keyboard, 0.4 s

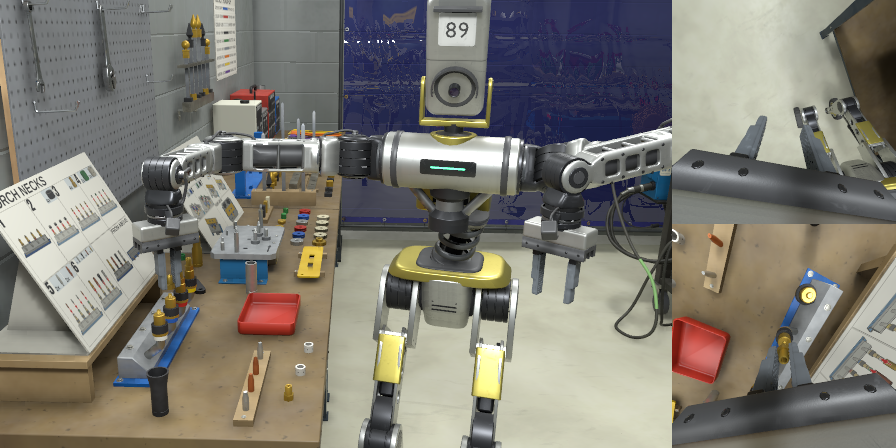R -311 467 1160, 0 100 0, -81 0 -59, 15. L 380 436 1054, 0 100 0, -72 0 69, 47. Base. Camera 618, 0 29 96, 100 -1 0

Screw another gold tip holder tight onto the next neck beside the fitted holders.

R> a1 f10 s1 x15
